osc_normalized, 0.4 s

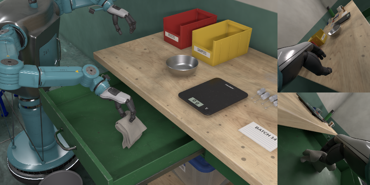R 669 -396 100, 33 -13 -94, 88 -33 35, 9, tips 9 35 123, 21 56 125, 5 61 126. L 545 100 243, 24 -4 -97, -96 14 -25, 44, tips 15 -17 125, 21 -76 125, 4 -77 125. Camera 928 -1336 846, -19 82 -55, 98 20 -4

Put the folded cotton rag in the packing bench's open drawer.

[-0.291, 0.111, -0.193, -0.024, -0.082, 0.007, 1.00, 0.000, 0.000, 0.000, 0.000, 0.000, 0.000, 0.000, 0.000, 0.000, 0.000, 0.000, 0.000, 0.000, 0.000, 0.000, 0.08, 0.000, 0.000, 0.000, 0.000, 0.000, 0.000, 0.000, 0.000, 0.000]
